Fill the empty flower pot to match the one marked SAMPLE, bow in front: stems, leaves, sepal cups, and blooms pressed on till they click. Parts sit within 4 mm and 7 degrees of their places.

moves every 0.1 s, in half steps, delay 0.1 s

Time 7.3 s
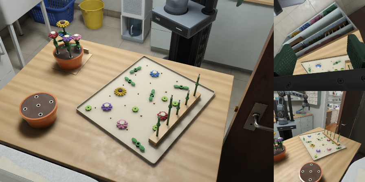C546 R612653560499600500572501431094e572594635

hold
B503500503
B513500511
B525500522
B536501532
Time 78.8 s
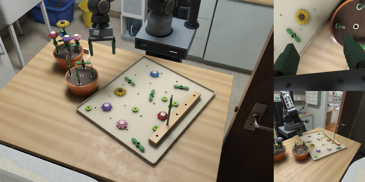C546 R469676482507592462402500480073e514599564

R606518490496466498500
R604524489495466497488
R602528489496464495500
R601532491496464495487
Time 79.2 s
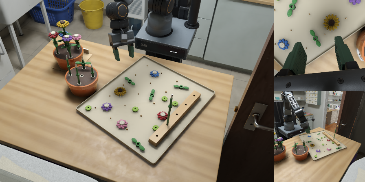C546 R492680480519591463411500455053e519597565

R601536491496464495500
R599536490495464497494
R596536491497466496500
R598536492497466496500
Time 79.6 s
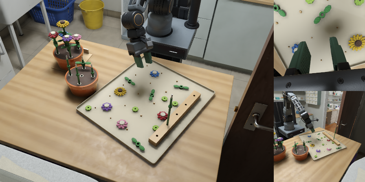C546 R511687478529589466424500435038e522597563

R601536491496464495500
R601538491496464495500
R598538492497466496500
R596540491499468497500
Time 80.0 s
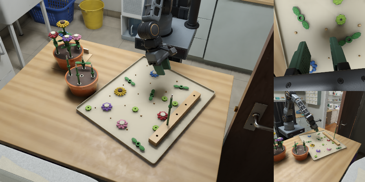C546 R535696476540588474446500416038e527600555

R589542492499472497500
R577542492499476497500
R557536495499484497500
R536532497499492497500
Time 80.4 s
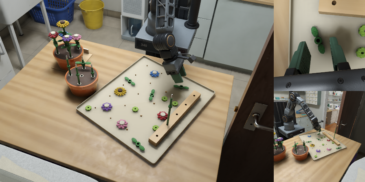C546 R552705474545587482462500408038e532604547

R517522498
R505512498500498500500
R502506501
hold
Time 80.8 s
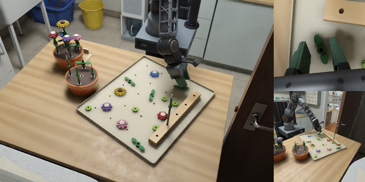C546 R555708474546587482463500407038e532606545

hold
hold
R499510497500506500500
R499518497500512500500
R500524500500514500500
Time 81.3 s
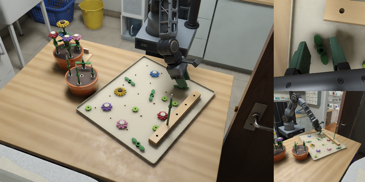C546 R555710474546587481461500408038e533607544

R497524501500510500500
R498522499500506500500
R500520500
hold
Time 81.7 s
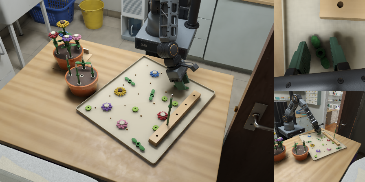C546 R554715474544587478454501411038e533608541

R500502500
hold
R500500500500500500476
hold
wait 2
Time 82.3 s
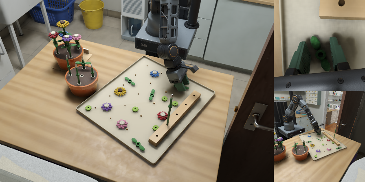C546 R555716474544587478455500411038e533608541

hold
hold
hold
hold
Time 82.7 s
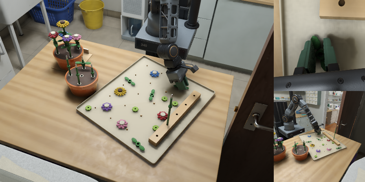C546 R554716474544587478455500411018e533608541

hold
R498500499500500500495
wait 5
R493476501500502500500
R480452498500506500500
R451446498500518500500
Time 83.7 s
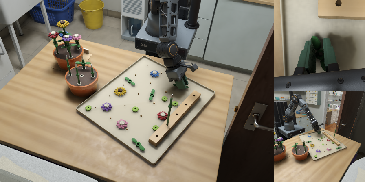C546 R552710474544587477453500412017e532606545

R424452497500530500500
R411458497500536500500
R411466497500536500500
R413472496500536500500
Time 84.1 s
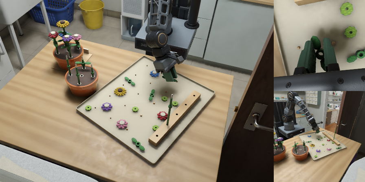C546 R534701473537587467432501427017e527601553

R415474497500536500500
R418472496500538500500
R418474496499538502500
R418474496501536503500
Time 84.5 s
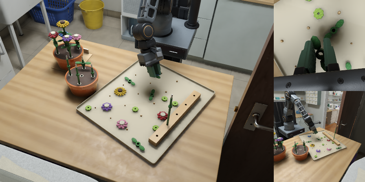C546 R516695473526587457414501449017e523599558

R420474497502536501500
R420474497500538500500
R417472498499538502500
R414472499499536502500
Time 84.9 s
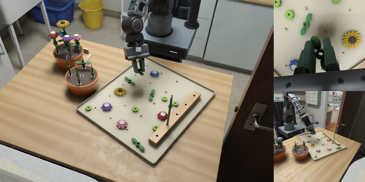C546 R498689472513587452403500475017e520599561

R412472498500536500500
R410472498500538500500
R407470499502538501500
R402468501502536501500
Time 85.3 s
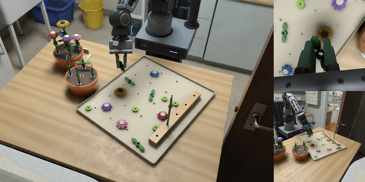C546 R478683472499587451400501503017e516599561

R398468499499536502500
R402472499499532502500
R410478501500526500500
R431492501500516500500
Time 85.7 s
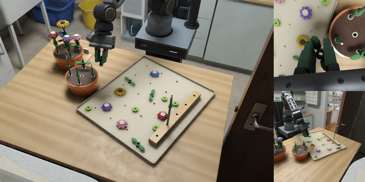C546 R457677472488587452404501526017e510602559

R453504499499510502500
R476510498
R489508499
R497506501
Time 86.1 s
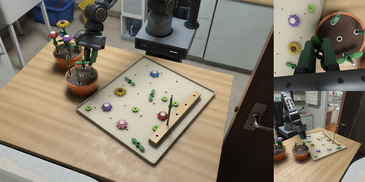C546 R449678472485587453405500531017e507604557

R500504500
hold
hold
hold
R500506500
